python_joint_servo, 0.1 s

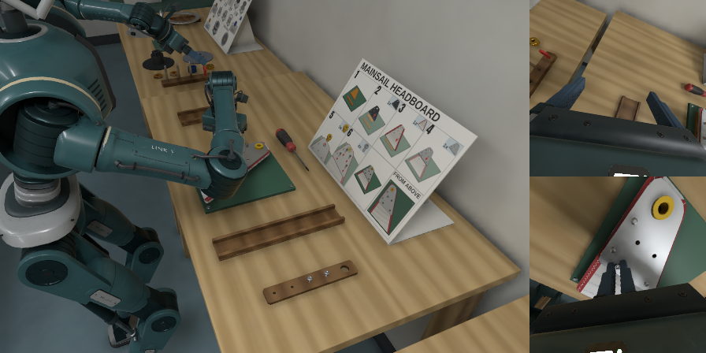R joints 64 15 -73 95 -114 101 27, 420 -7 891, -1 0 -100, 74 -67 -1, 10. L joints 62 89 -63 134 -129 65 62, 446 365 1030, 70 11 -71, 15 -99 0, 110. Torso joints 405. Base. Camera 168 -885 1541, 30 71 -63, 92 -39 0
right.servo_j([1.113, 0.253, -1.280, 1.662, -1.991, 1.762, 0.471])
right.gripper.move(0.010)
left.servo_j([1.090, 1.561, -1.097, 2.338, -2.251, 1.132, 1.085])
left.gripper.move(0.110)
torso.move(0.405)
base.move(0.000, 0.000, 0.000)

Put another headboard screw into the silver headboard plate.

right.servo_j([1.112, 0.250, -1.281, 1.662, -1.998, 1.767, 0.984])
right.gripper.move(0.000)
left.servo_j([1.089, 1.561, -1.098, 2.338, -2.252, 1.131, 1.086])
